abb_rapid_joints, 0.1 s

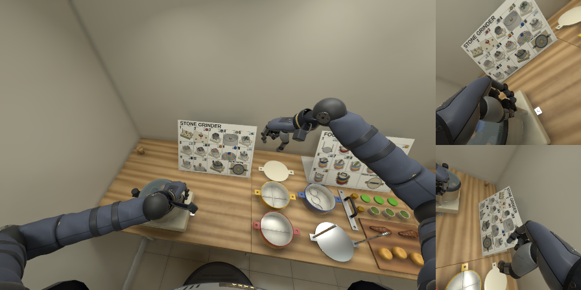R joints 47 51 -42 109 70 -71 -2, 529 -200 377, 0 0 -100, 70 71 0, 27, tips 14 18 124, 15 75 126, 6 44 74, -10 40 66, -22 39 60. L joints 30 49 -75 122 6 -68 72, 403 146 175, 0 0 -100, -99 14 0, 2, tips 9 -33 126, 27 -55 124, 7 -45 70, -10 -42 62, -22 -40 56. Torso joints 921. Base. Head 0 49. Camera 125 -1 830, 66 0 -75, 0 -100 0
T_ROB_R: MoveAbsJ [46.8,51.2,-42.4,108.8,69.9,-71.1,-2.2], vmax, fine, tool0;
T_ROB_R: g_MoveTo 26.7;
T_ROB_R: Set_thumb [14.3,17.8,124.0];
T_ROB_R: Set_index [15.0,75.4,125.6];
T_ROB_R: Set_middle [6.1,43.5,74.2];
T_ROB_R: Set_ring [-9.8,40.2,65.6];
T_ROB_R: Set_little [-21.5,39.5,59.7];
T_ROB_L: MoveAbsJ [29.6,48.9,-74.7,121.7,5.6,-67.6,72.0], vmax, fine, tool0;
T_ROB_L: g_MoveTo 1.7;
T_ROB_L: Set_thumb [8.7,-33.4,126.1];
T_ROB_L: Set_index [27.1,-55.4,124.1];
T_ROB_L: Set_middle [6.9,-44.8,69.7];
T_ROB_L: Set_ring [-9.8,-41.8,62.4];
T_ROB_L: Set_little [-21.7,-40.4,56.1];
Set_torso [921.3];
Set_base [0.0,0.0,0.0];
Set_head [0.1,48.7];

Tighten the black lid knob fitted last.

T_ROB_R: MoveAbsJ [46.8,51.3,-42.4,108.8,70.0,-71.1,-2.2], vmax, fine, tool0;
T_ROB_R: g_MoveTo 27.1;
T_ROB_R: Set_thumb [13.6,17.0,124.0];
T_ROB_R: Set_index [14.9,75.1,125.6];
T_ROB_R: Set_middle [6.0,43.7,74.4];
T_ROB_R: Set_ring [-9.8,40.0,65.3];
T_ROB_R: Set_little [-21.8,39.6,59.1];
T_ROB_L: MoveAbsJ [29.7,49.1,-74.6,121.4,5.5,-67.4,71.8], vmax, fine, tool0;
T_ROB_L: g_MoveTo 7.3;
T_ROB_L: Set_thumb [0.7,-31.2,123.8];
T_ROB_L: Set_index [29.7,-65.3,124.9];
T_ROB_L: Set_middle [6.9,-44.8,69.0];
T_ROB_L: Set_ring [-9.8,-41.8,62.5];
T_ROB_L: Set_little [-21.6,-40.4,56.1];
Set_base [0.2,0.0,0.0];
Set_head [-0.1,48.6];
